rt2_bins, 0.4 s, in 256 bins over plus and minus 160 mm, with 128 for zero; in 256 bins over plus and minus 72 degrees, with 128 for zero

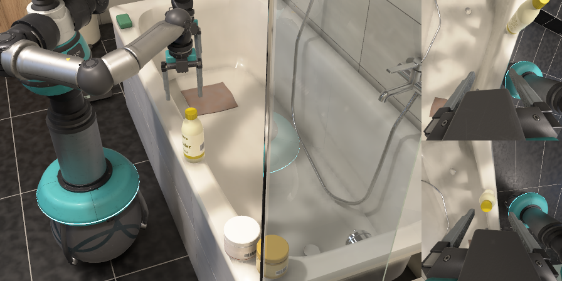R 403 47 818, 0 0 -100, -84 -54 0, 80. L 304 264 769, 18 -26 -95, -36 -92 18, 80. Camera 1059 -1075 1727, -35 68 -64, 90 43 -4

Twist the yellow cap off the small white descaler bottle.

0 131 132 122 128 127 44 0 158 97 108 112 105 97 0
